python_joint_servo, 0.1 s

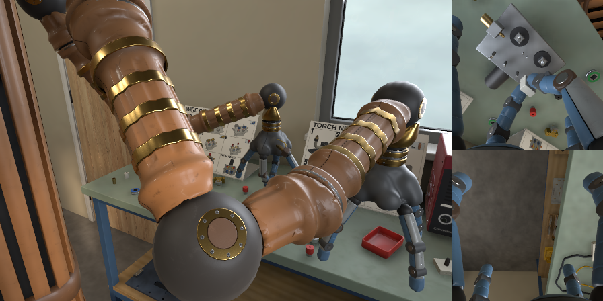R joints -77 -48 89 115 50 -105 29, 457 -560 207, 0 0 -100, 93 -38 0, 195, tips 0 -110 179, 109 0 179, 0 109 179, -109 0 179. L joints -31 26 -9 85 5 -110 63, 585 -145 145, 0 0 -100, -93 -38 0, 5, tips 0 13 178, 120 0 176, 0 -12 178, -115 0 177. Torso joints 581. Base. Camera -91 -793 606, 57 74 -35, 79 -61 -1
right.servo_j([-1.347, -0.833, 1.551, 2.004, 0.871, -1.841, 0.504])
right.gripper.move(0.195)
right.move_thumb(0.000, -0.110, 0.179)
right.move_index(0.109, 0.000, 0.179)
right.move_middle(0.000, 0.109, 0.179)
right.move_ring(-0.109, 0.000, 0.179)
left.servo_j([-0.534, 0.448, -0.163, 1.488, 0.079, -1.924, 1.098])
left.gripper.move(0.005)
left.move_thumb(0.000, 0.013, 0.178)
left.move_index(0.120, 0.000, 0.176)
left.move_middle(0.000, -0.012, 0.178)
left.move_ring(-0.115, 0.000, 0.177)
torso.move(0.581)
base.move(0.000, 0.000, 0.000)

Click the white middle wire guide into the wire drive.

right.servo_j([-1.348, -0.833, 1.551, 2.002, 0.871, -1.840, 0.504])
left.servo_j([-0.537, 0.450, -0.164, 1.477, 0.079, -1.915, 1.100])
left.gripper.move(0.000)
left.move_thumb(0.000, -0.010, 0.163)
left.move_middle(0.000, 0.021, 0.153)
left.move_ring(-0.116, 0.000, 0.177)
